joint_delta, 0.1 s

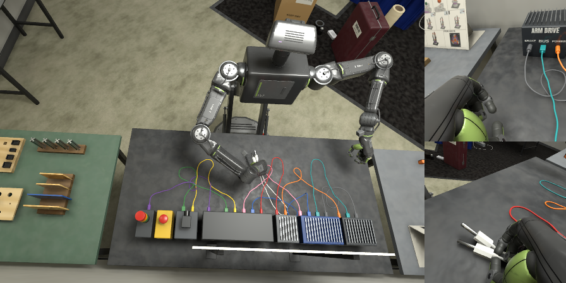R joints 70 26 -91 82 117 -71 -56, 369 -34 -4, -35 -10 -93, -31 95 1, 0, tips 18 41 106, 18 59 107, 6 43 74, -10 41 66, -21 39 59. L joints 74 110 -90 128 54 -41 82, 367 452 116, 24 -30 -92, -78 -63 0, 5, tips 18 -32 107, 18 -61 108, 7 -44 74, -10 -40 66, -22 -39 60. Torso joints 407. Base. Camera 790 -334 1258, -40 5 -92, -1 100 6

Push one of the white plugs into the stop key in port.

R502501501501500498502501t501508495i501492497m500500498r500500497l500500498 L500500500500500499500499t500500500i500500500m500500499r500500500l501500499 B500500500
